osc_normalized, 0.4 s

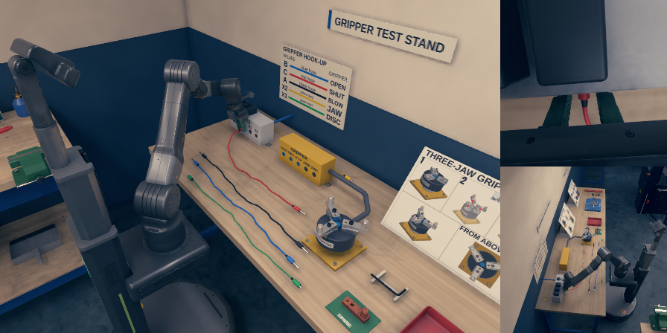R 630 328 913, 21 0 -98, 0 -100 0, 29. Base. Camera -210 -913 1764, 47 66 -59, 81 -59 -2

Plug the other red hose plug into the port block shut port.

[-0.018, 0.004, 0.039, 0.000, 0.000, 0.000, 0.48, 0.000, 0.000, 0.000]
